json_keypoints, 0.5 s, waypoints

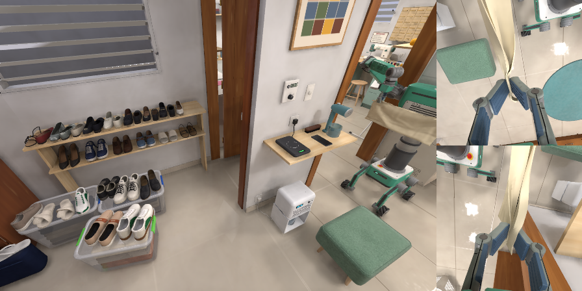R 420 -191 443, 0 0 -100, 100 0 0, 4. L 420 187 443, -1 1 -100, -100 1 1, 4. Base. Camera 2116 541 1030, -32 -75 -58, -91 41 -3
{"right": {"points": [419.3, -191.2, 563.1, 407.8, -190.9, 443.0, 431.6, -191.0, 443.1]}, "left": {"points": [420.3, 186.7, 563.3, 407.4, 187.4, 443.3, 431.7, 187.2, 443.2]}, "base": [0.0, 0.0, 0.000]}

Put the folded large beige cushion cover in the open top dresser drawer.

{"right": {"points": [419.3, -189.9, 563.3, 409.7, -189.8, 443.3, 429.7, -189.8, 443.3]}, "left": {"points": [420.3, 188.0, 563.0, 409.0, 188.7, 443.1, 430.1, 188.6, 443.0]}, "base": [13.1, 159.0, 0.001]}
